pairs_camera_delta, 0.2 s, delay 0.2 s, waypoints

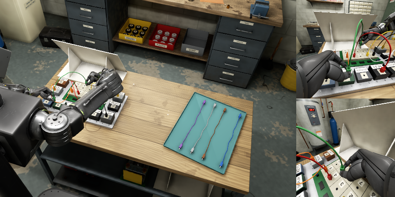R -360 -92 1546, -69 59 43, -22 -73 65, 1, tips 13 29 104, 13 49 105, 6 38 53, -9 36 47, -18 35 43. L -527 1 1454, 63 58 52, -13 73 -67, 1, tips 13 -31 104, 13 -50 105, 5 -38 53, -8 -36 47, -18 -35 42. Base. Camera 1214, 5 -67 -74

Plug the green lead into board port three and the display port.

R: position x=-4 y=+17 z=+3 rotation rx=+0.1 ry=+0.5 rz=+0.0 grip=-1 thumb thumb_x=+1 thumb_y=+10 thumb_z=-3 index index_x=+2 index_y=-11 index_z=-4 middle middle_x=+0 middle_y=+0 middle_z=+1 ring ring_x=+0 ring_y=+0 ring_z=+0 little little_x=+0 little_y=+0 little_z=+0 | L: position x=-2 y=+9 z=+12 rotation rx=+0.2 ry=-0.2 rz=-0.3 grip=-1 thumb thumb_x=+0 thumb_y=-11 thumb_z=-3 index index_x=+2 index_y=+12 index_z=-4 middle middle_x=+0 middle_y=+0 middle_z=+0 ring ring_x=+0 ring_y=+0 ring_z=+0 little little_x=+0 little_y=+0 little_z=+0 | base forward=+0 left=+0 turn_left=+0.0
